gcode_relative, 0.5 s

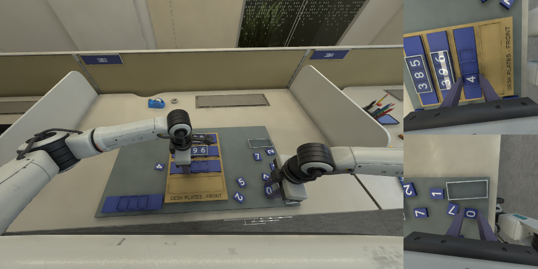R 296 -263 29, 0 0 -100, -99 10 0, 37. L 392 63 45, 0 1 -100, -100 -5 0, 49. Base. Head 0 52. Camera 145 0 573, 61 0 -79, 0 -100 0

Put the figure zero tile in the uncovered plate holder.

T1 G91 G1 X-0.9 Y-0.4 Z24.7 A-0.1 B0.1 C0.0 S33.6
T2 G91 G1 X-1.3 Y2.8 Z12.8 A0.1 B0.0 C-2.0 S48.6
